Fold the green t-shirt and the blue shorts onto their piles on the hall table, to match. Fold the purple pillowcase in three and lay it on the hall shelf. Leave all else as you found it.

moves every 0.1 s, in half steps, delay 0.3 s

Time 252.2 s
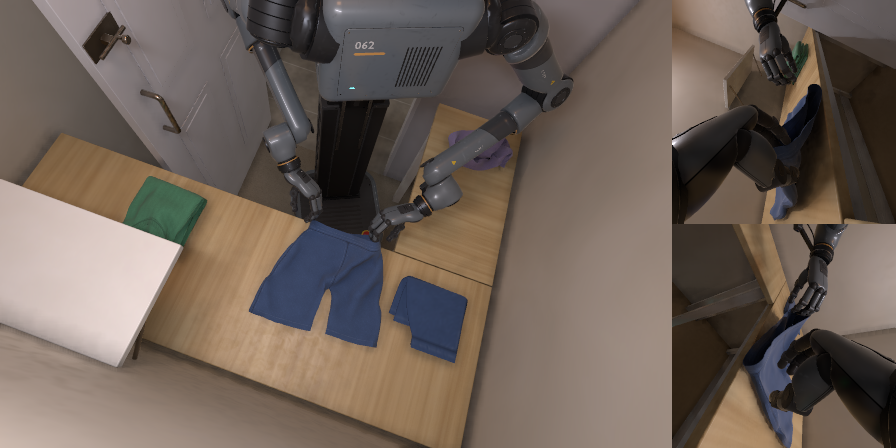C570 R496751348485582446589488457035t516521623i526572624m506573624r485573621e456664452 L554751330473580446595532500035t517479623i526428625m506427624r485427621e648678406

R500508500
hold
hold
hold
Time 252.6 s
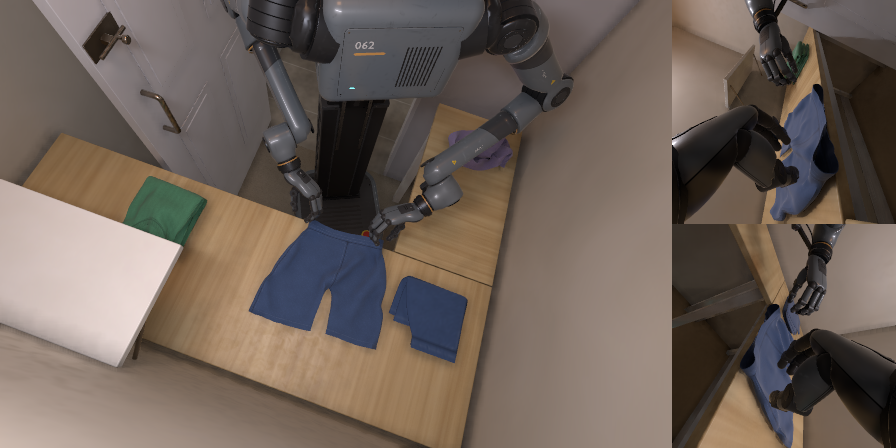C570 R496750348485582446589488456035t516521623i526572624m506573624r485573621e456665452 L554751330473580446595532500035t517479623i526428625m506427624r485427621e648678406

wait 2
R500506494 L500508500501500499500
R500506489501500499500
R502506479504500499500 L501508499501500499500e499502501
R504506472506500500500 L501508499504502499500t500501500i500499500e502500496
R505504462506500500500e502528479 L501510499506504497500
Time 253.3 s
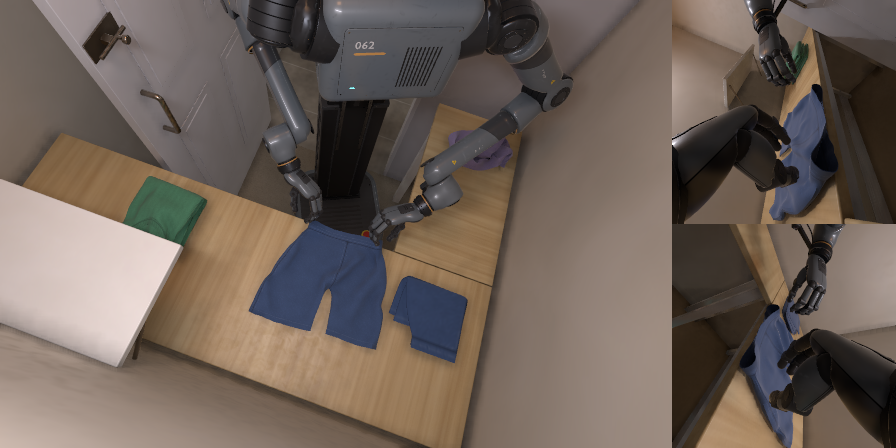C570 R496750347485583446589488457035t516521623i526572624m506573624r485573621e456665451 L554751330474580447595531500035t517479623i526428625m506427624r485427621e648678406

R508502456507500499500 L502510496507504496500m500499500
R510500449509500497500 L502508496507506496500
R510500447509502497500 L502508496507506496500t500501500i500499500r500499500
R512500442509502497500 L502508496509506495500
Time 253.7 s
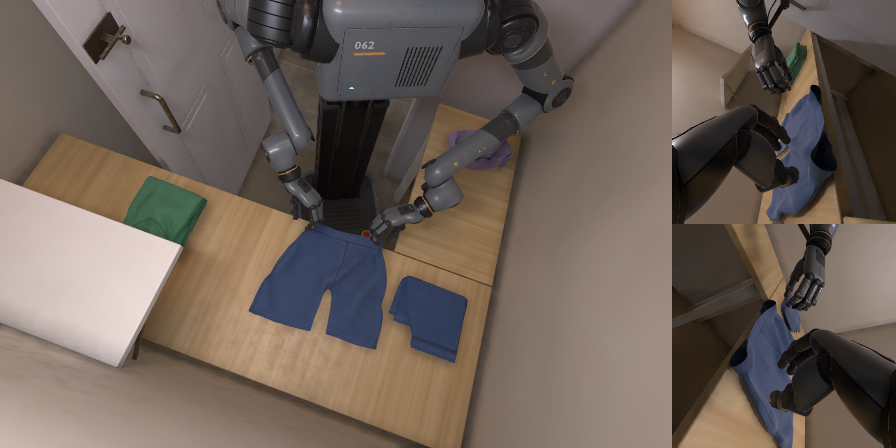C570 R497750340485585449589489456035t516521623i526572624m506573624r485573621e455670448 L555751330474582450595530500036t517479623i526427625m506427624r485427621e648678405

R516502441509500497500 L500508494510506493500t500501500m500499500
R517502440509500497500 L500508494510506493500
R516504441509500497500 L500510494510506493500t500501500i500499500m500499500r500499500
R516504444509500497500 L503510494510508493500
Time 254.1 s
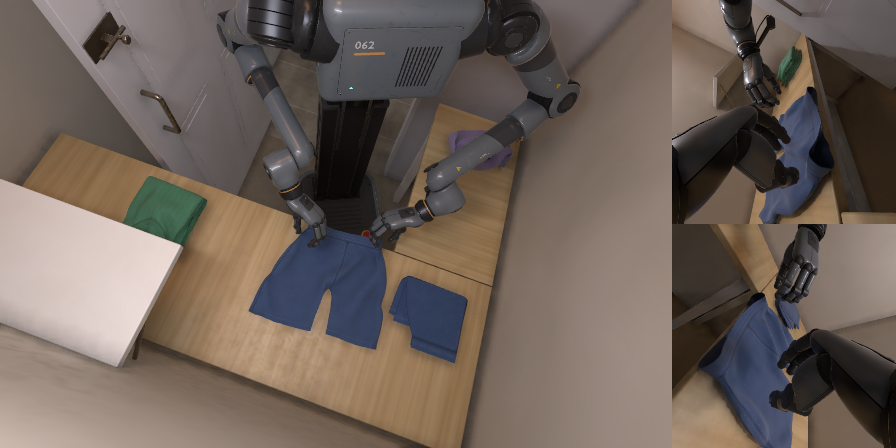C570 R499748328486588455589491455035t516521623i526572624m506573624r485573621e454678438 L555752329475586456596526497037t517480623i526426625m506426625r485426621e649676400

R516506447507500499500e509534445 L503510494513508493500t500502500i500499500m500499500r500499500
R521508450507500499500e514534445 L503510494513508493500r500499500
R527510450507500499500e514530442 L503510494512508492500i500499500m500499500r500499500
R533512444506500497500e519530435 L503510492512506492500r500499500
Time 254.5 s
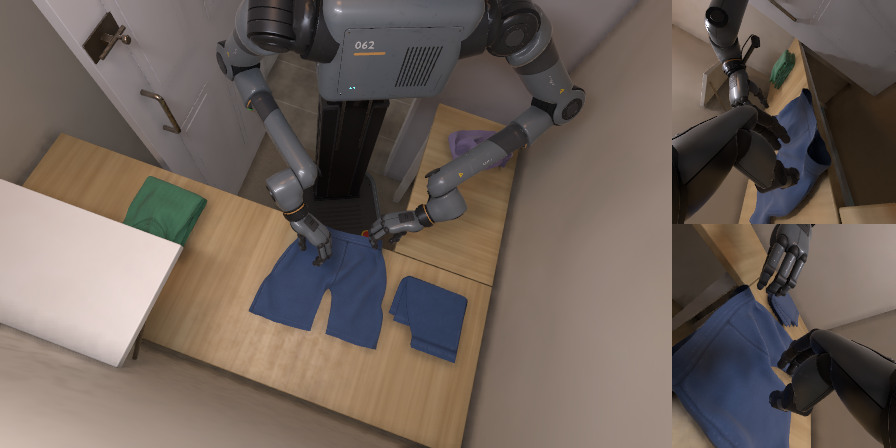C570 R504748314488591461589493454035t516521623i526572624m506573624r485573621e454689422 L555752328478591466598521493039t517481623i526425625m506425625r485425621e650674392

R537514437507498496500i500501500e523530429 L502508493512506492500t500501500i500499500m500499500r500499500
R543516435509498497500e528528422 L500510494513508490500
R549518432509500497500 L500512494513506490500t500501500i500499500m500499500r500499500
R552522432509500497500 L502512493512506492500t500501500m500499500r500499500
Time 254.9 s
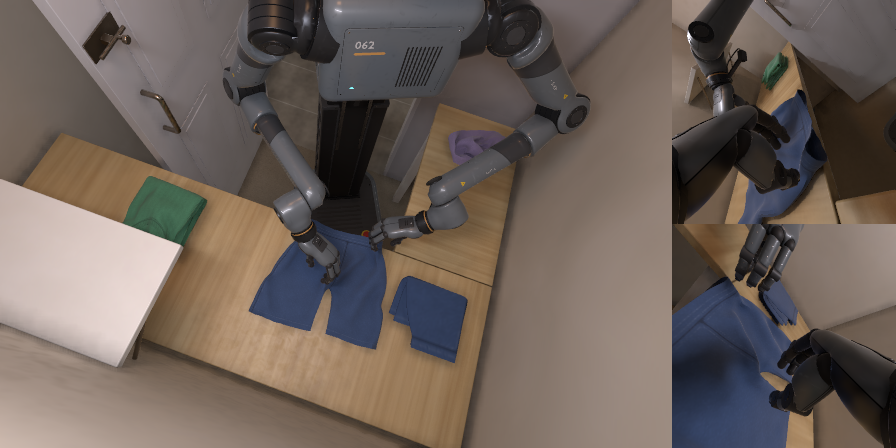C570 R511749302489594467589494454035t516521623i526572624m506573624r485573621e458696407 L556753327482595475598516490042t517482623i526424625m506424625r485424621e650673385

R554520432507500499500m500501500r500501500 L502510493512506492500t500501500i500499500m500499500r500499500
R559520434506500497500 L502508493512506492500t500501500r500499500
R560522435507500496500 L502508496510506493500t500501500i500499500m500499500r500499500
R558522437507500496500e529488412 L502508496509504492500
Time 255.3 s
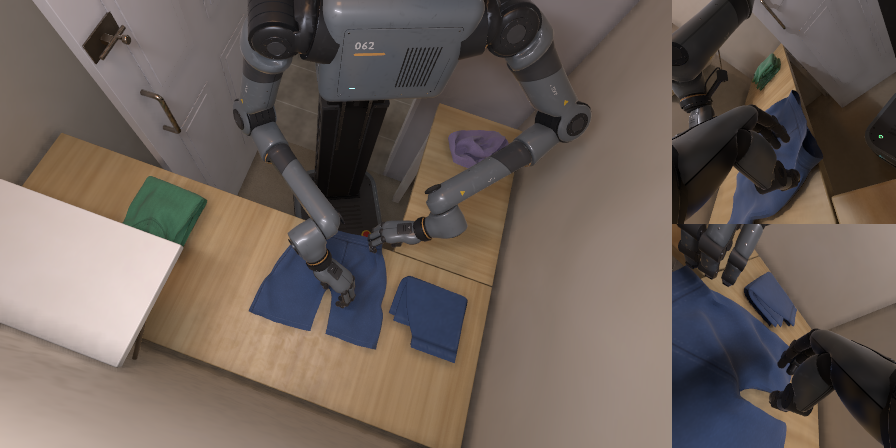C570 R520752288491596472589495454036t516521623i526573624m506573624r485573621e464700393 L556754326487598483599511486043t517483623i526423625m506423625r485423621e648673380

R556522437506498497500t500499500e525482410 L503510494509504492500t500501500i500499500m500499500r500499500
R553522439506498497500e524476412 L500510494507504493500
R553522445506500497500e520470413 L499510496509504495500t500501500i500499500m500499500r500499500
R545522449504500499500e517464418 L502508496506502495500
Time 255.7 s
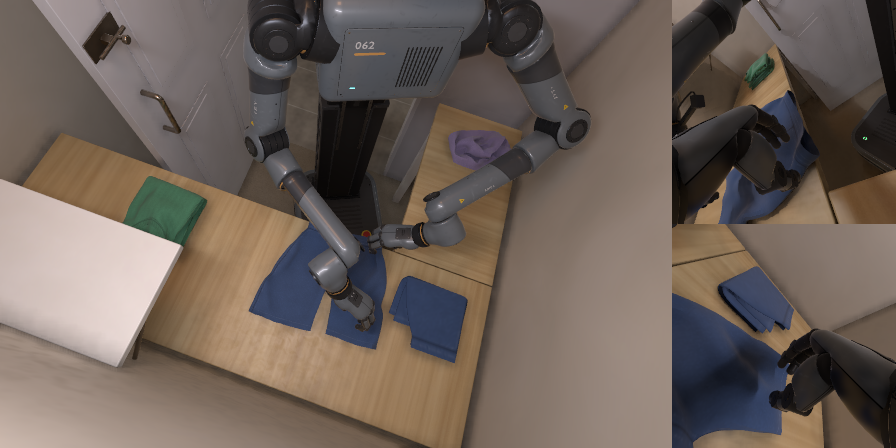C570 R535756272493597478589496454036t516521623i526573624m506574624r485574621e474698369 L557754325493599492598505483045t517484623i526422625m506422625r485422621e646672373

R541520456503500497500i500501500e526464431 L502508496506502495500
R535516464503500497500e528468446 L500508497504502496500
R529514473503500497500e524472455 L501508499503502497500
R518512481e519480471 L500508500503502497500
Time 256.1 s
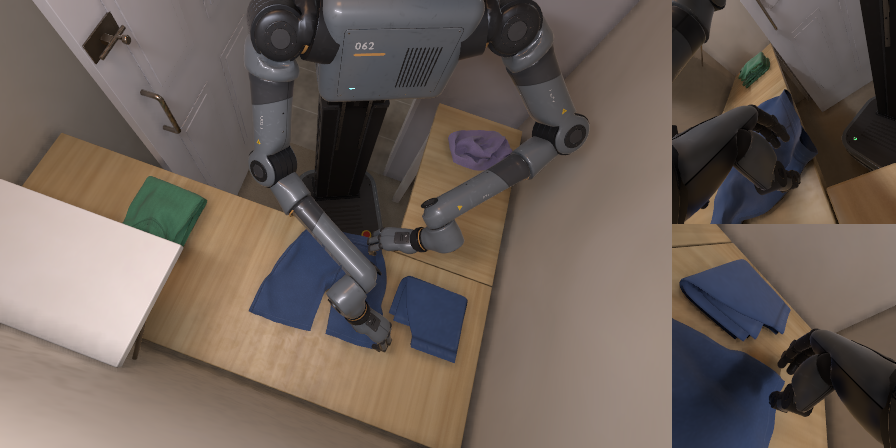C570 R546759261494598483589498454037t516520623i526573624m506574624r485574621e480691351 L557754324498600497598502481047t516485623i526422625m506421625r485421621e644672370

R512510489e515488486
R507508496
L500508500
hold
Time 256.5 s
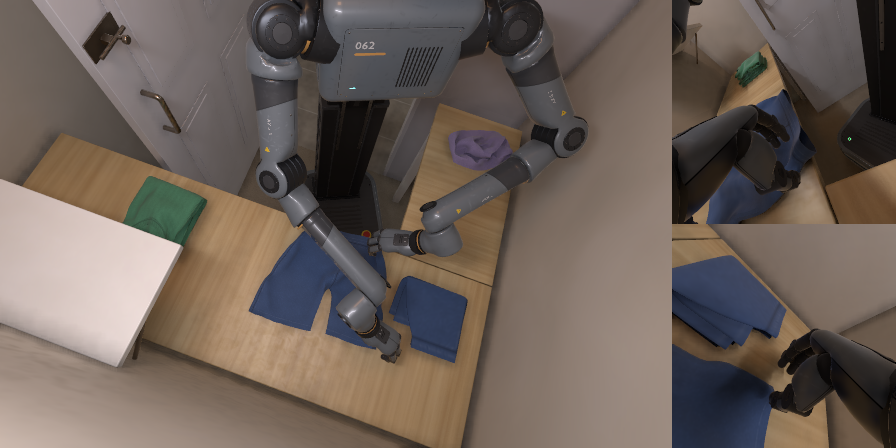C570 R551760256495599484589497454038t516520623i526574624m506574624r485574621e485686344 L557754324499600499598500480047t516485623i526422625m506421625r485421621e643672368

hold
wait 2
R500512500 L500512500
R500514500501500501500 L499518501501500501500
R501518499 L500526503
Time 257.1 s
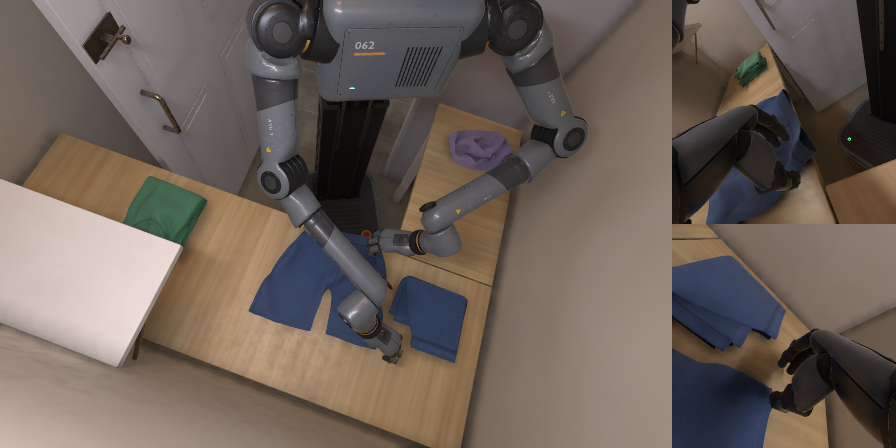C570 R551760256495599484589497454038t516520623i526574624m506574624r485574621e485686344 L557754323499600499598500480047t516485623i526422625m506421625r485421621e643672368

R501522499501500501500 L501530501
R503526497 L501536499500500503500
R504528496500500503500 L500540497501500504500
R503528497501500504500 L501540499
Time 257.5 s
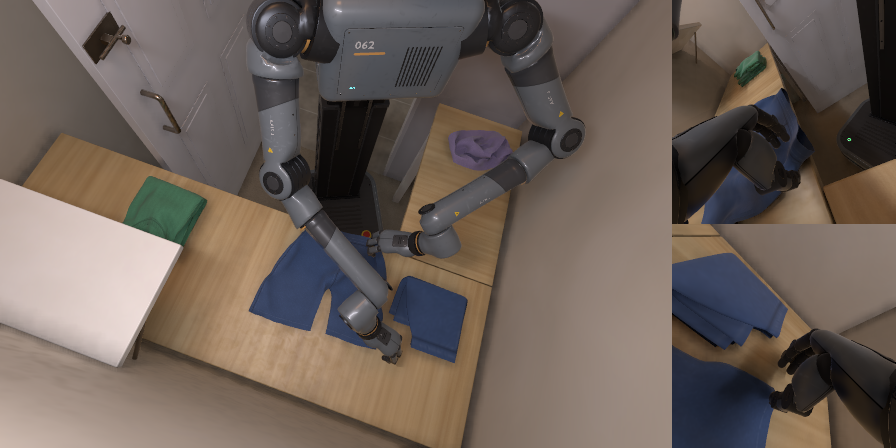C570 R551762256494599485589498454038t516520623i526574624m506574624r485574621e486685343 L557757324499600500598501480047t516485623i526422625m506421625r485421621e642673368

R503528497501500504500 L500540500500500503500
R503526497 L500538500500500503500
R503524497500500503500 L500532500500500503500
R501520499 L503526500
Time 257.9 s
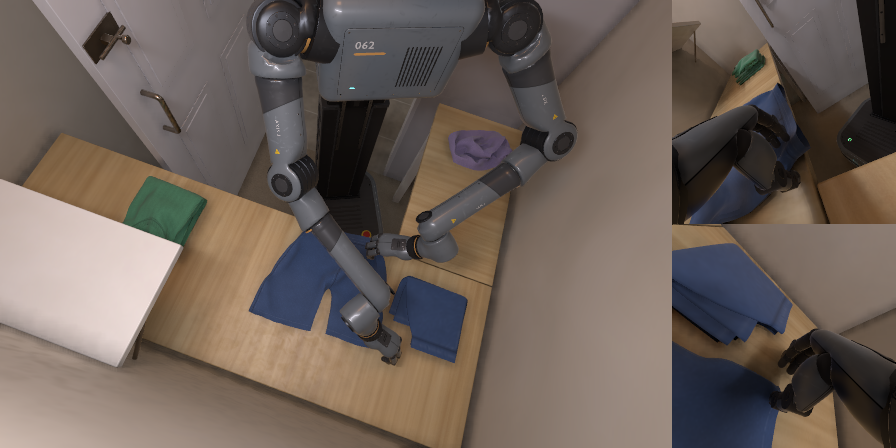C570 R552766255492599486589501454038t516520623i526574624m506574624r485574621e491684341 L558764323497600501598503480047t516485623i526422625m506421625r485421621e639676368

R499516499t501502500i500498500m500498500r500498500 L500520500501500501500t500498500i500502500m500503500r500502500
R497514500t501503500i500499500m500499500r500495500 L499516501t500495500i500503500m500501500r501506500
R496514501t501508499i500497500m500498500 L496516501t501490499i500505499m500502499
R494514503t501514497i499493499m500497499r500496500 L493514501t501483498i499509499m500504499r500504500
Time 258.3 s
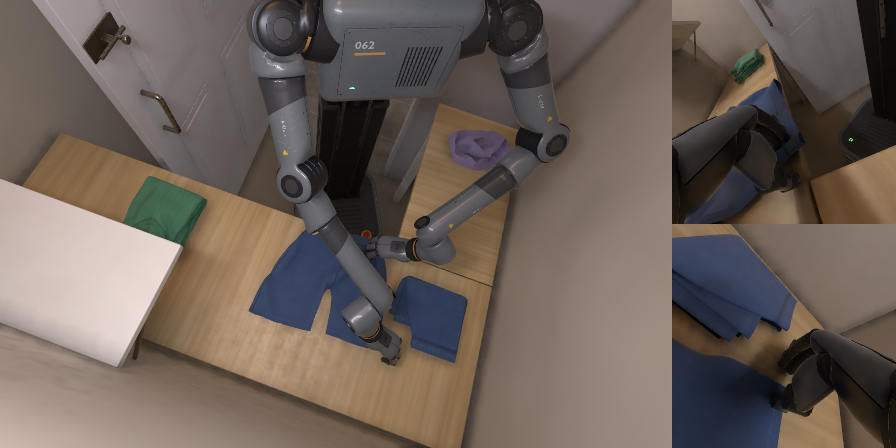C570 R552769255491599486589502454037t516520623i526574624m506573624r485573621e496681339 L558769323495600501598506480047t517485623i526422625m506422625r485422621e637678368

R493514501t501514497i499492499m500496499 L491514503t501481497m500504499r500502500
R491514503t501514496i499490498m500495499r500498500 L494514503t501483497i499509499m500506500r500503500
R490512504t500508498m500496499r500497500 L496512501i499507499m500505500r500505500
Rt500507498i500494499m500496499r500497500 L497512500t501490498i499509498m500506499r501506500
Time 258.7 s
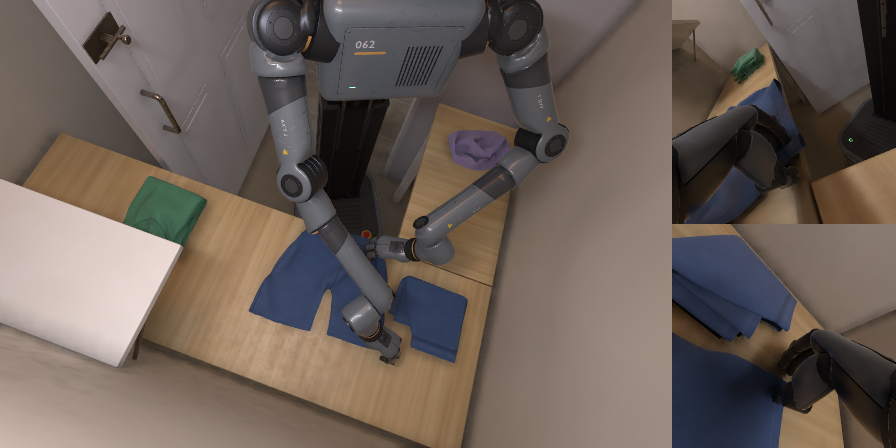C570 R552769255491599485589501454024t518531622i526570624m506570624r485568621e496681340 L557769323495600501598505480032t517475622i526428624m506425624r485427621e636678368

R496510501t500504500i500496500m500496500r500496500 L497512500t501491498i499509498m500506499r501506500
R496510501t500497502i500500501m500498501 L497510500i499508498m500506499
R494508503t500495502r500497500 L497510500t501495499i499507499m500505500r500504500
Rt500499501i500499500m500498500r500496500 L496510501t501495499m500504500r500504500
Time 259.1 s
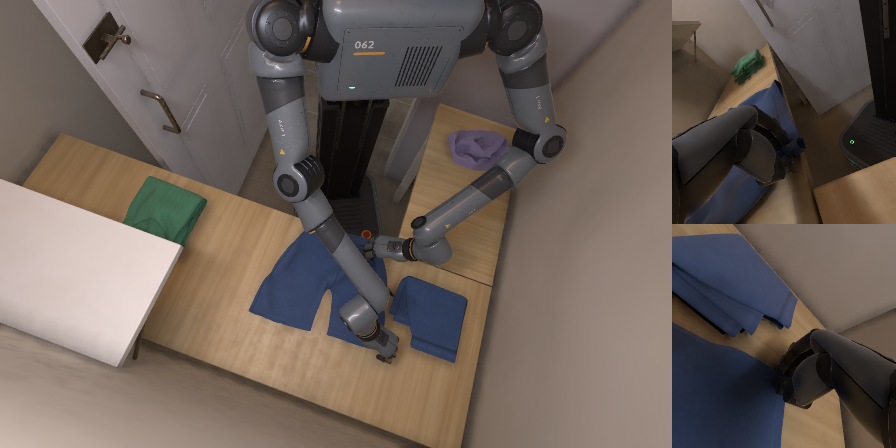C570 R550770255491599486589502454004t518542619i525561622m506565623r486565621e494682340 L555769324494600501598506480007t518459619i525437623m506433623r486434621e635679368

R494510503t500503499i500496499m500497499 L494510503t501494498i500506499m500503500r500504500
Rt500505498m500497499 L493510501t501492498i499507499m500504500r500504500
R496508501t500505499i500496500m500497500r500499500 L493510501
R496508501 L494510503t501491497i499507498m500503500r500503500
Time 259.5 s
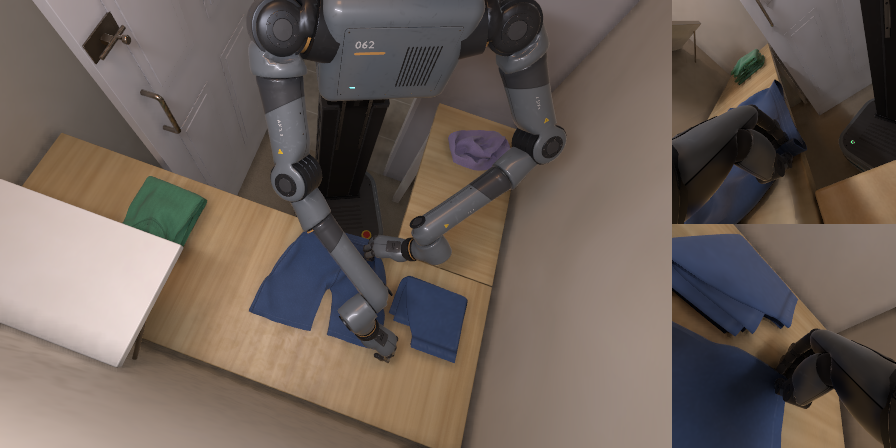C570 R550769256491599486589502454006t518539621i525561623m506563624r486561621e493683341 L554769324494600501598506480002t518458620i525441623m506438623r486438621e635679368

R496508501r500499500 L494512503t501490496i499508497m500503499r500503500
R494508503t501505499i500496499m500497500r500497500 L494512503t501489496i499509497m500503499
Rt501506498i500495498m500497499 L494510503
R497508500t501507498i500494498m500497499 Lm500503499r500501500
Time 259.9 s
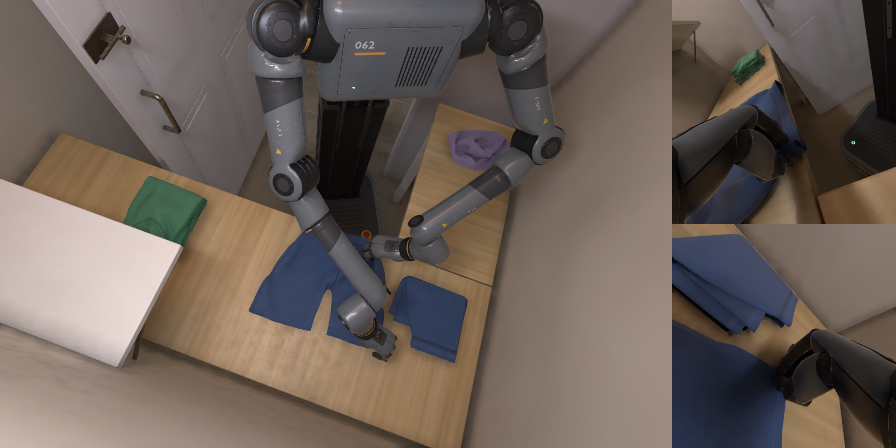C570 R549769256491599486589502454000t518543620i525558623m506560623r486559621e491684341 L553769324494600501598506480000t518458620i525442623m506441623r486442621e634679368

Rm500497499r500498500 Li499509497r500501500
Rt501507497 Lt501488496
Ri499493498 Lr500501500
Rt501508497m500497499 Li499510497
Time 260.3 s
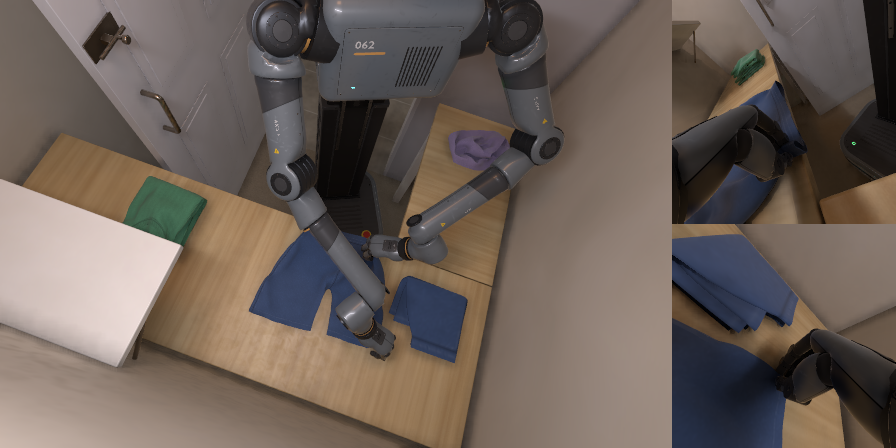C570 R548769256490599486589502454000t518543621i525559623m506558623r487556621e490684342 L552769324494600501598506480000t517458621i525442624m506443623r487444621e634680368

Lt502488495m500504499r500501500
Lr500501500
Rt501509497i499492498m500497499r500499500 Lt502487495i499511496r500501500
Lr500501500
Rt501510496i499492497 Lm500504499r500501500
R500504500t501512496i499491497m500496499r500499500 L500510500
R499494499t501512495 L499504501500500497500t502486494r500501500
R497484500500500497500t501509496i499492497m500497499 L499496501499500496500
R494480503499500496500t500504499i500495498m500499500r500499500 L497492500497500494500
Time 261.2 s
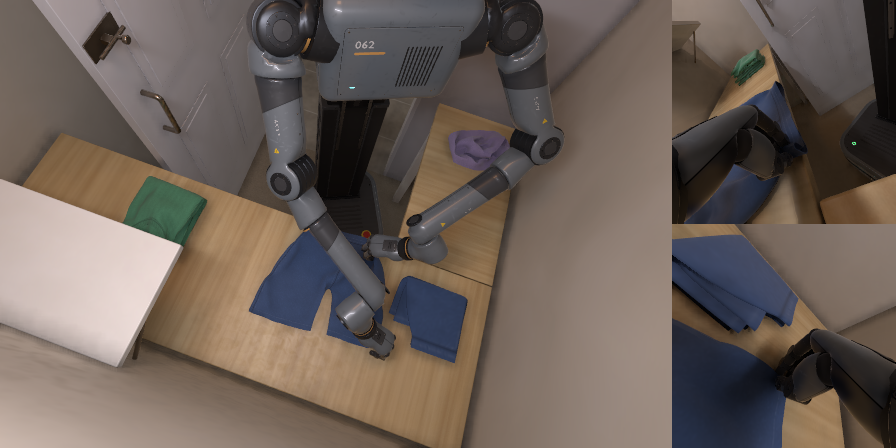C570 R548769256490599486589502454000t518543621i524558624m506556623r487554621e490684342 L552769324494600501598506480000t517458621i524443624m506443623r487446621e634680368

R490478504499500496500t500503499 L494488503
R490474504497500494500i500495499 L491486503499500496500
R486472505497500494500t500503499 L491486503497500494500
R483472505500500494500 L489484505497498494500
